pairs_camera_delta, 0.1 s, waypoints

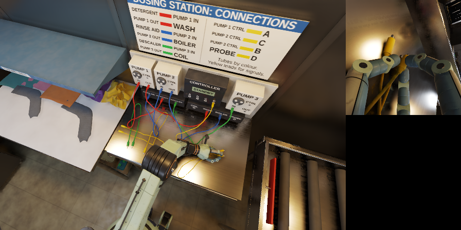R 283 243 985, 93 26 26, 8 55 -83, 12, tips 0 -14 146, 11 5 145, -13 8 147. Base. Camera 1909, -2 -48 -88

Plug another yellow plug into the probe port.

position x=+1 y=+0 z=-1 rotation rx=+0.0 ry=-0.1 rz=+0.1 grip=-3 thumb thumb_x=+0 thumb_y=+1 thumb_z=-1 index index_x=-2 index_y=-1 index_z=+0 middle middle_x=+1 middle_y=-2 middle_z=-1 | base forward=+0 left=+0 turn_left=+0.0
